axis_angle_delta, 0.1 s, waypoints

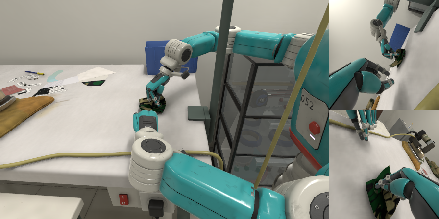R 466 -83 803, -6 13 -99, 91 41 0, 0, tips 7 36 80, 15 28 81, 4 32 45, -7 28 38, -14 27 34. L 475 36 811, 31 -64 -70, 0 74 -67, 3, tips 10 -22 82, 10 -40 83, 4 -29 49, -6 -27 44, -14 -26 39. Camera 398 357 1058, 9 -85 -52, -100 -9 -3

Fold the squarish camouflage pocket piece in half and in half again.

right position: -1.2 -0.4 0.4; rotation: -0.14 0.11 0.98 0.7; thumb: 0.4 0.7 -0.3; index: -0.3 -0.5 -0.3; middle: 0.0 -0.1 -0.1; ring: 0.0 0.0 0.0; little: 0.0 0.0 0.0
left position: 0.0 0.0 0.0; gripper: 0.3; thumb: 0.0 0.0 0.0; index: 0.0 0.0 0.0; middle: 0.0 0.0 0.0; little: 0.1 0.0 0.0
